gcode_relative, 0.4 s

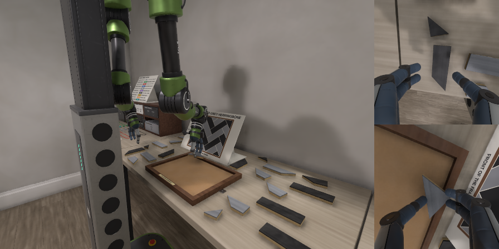R 382 -31 859, 13 7 -99, 89 42 15, 34, tips 0 -26 145, 12 24 147, -12 24 146. L 178 354 888, 5 11 -99, 2 -99 -11, 59, tips 0 39 145, 12 -38 146, -12 -38 146. Base. Camera -252 -744 1235, 61 77 -21, 78 -62 -1

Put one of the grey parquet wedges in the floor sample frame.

T1 G91 G1 X-4.0 Y40.8 Z-5.1 A-2.2 B2.3 C13.8 S18.8
T2 G91 G1 X0.0 Y0.0 Z0.0 A0.0 B0.0 C0.0 S59.9
